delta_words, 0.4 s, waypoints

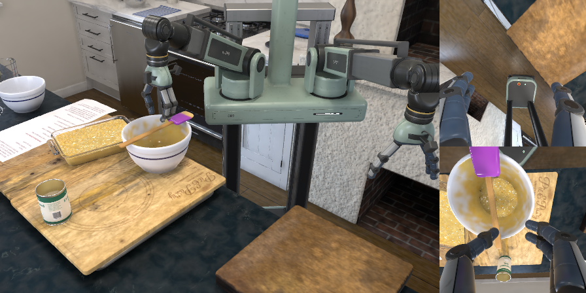R -177 546 1073, -4 100 -6, 75 0 -66, 44, tips 0 -32 145, 12 29 146, -12 29 146. L 445 574 815, 0 100 0, -100 0 -5, 126, tips 0 75 145, 12 -74 147, -12 -74 147. Camera 805, 0 52 85, 100 0 0

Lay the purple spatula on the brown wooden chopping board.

R left 31 down 12 away 42 cw 1 open 3t500500500i500502500m500502500 L right 0
